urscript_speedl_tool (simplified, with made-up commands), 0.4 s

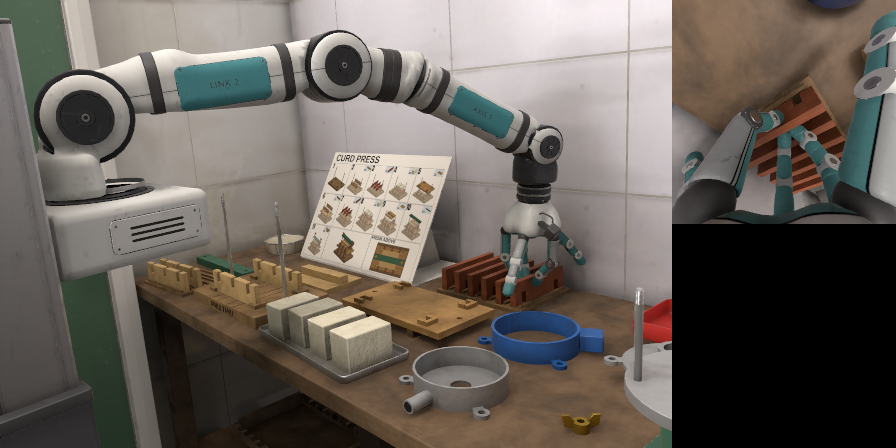R 334 368 1093, -5 100 7, -61 -8 79, 12, tips 0 -14 147, 112 -37 129, 8 11 147, -8 11 147, -113 -36 129. Base. Camera 423, -2 21 98, 100 9 0

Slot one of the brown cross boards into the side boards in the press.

speedl(in_tool([0.036, 0.049, -0.144, 0.00, 0.00, 0.00]), a=5)
rq_move(255)
set_thumb([0.000, 0.042, -0.032])
set_index([-0.022, 0.007, 0.020])
set_middle([-0.023, -0.031, -0.027])
set_ring([0.020, -0.033, -0.024])
set_little([0.020, 0.007, 0.017])
set_base([0.000, 0.000, 0.000])
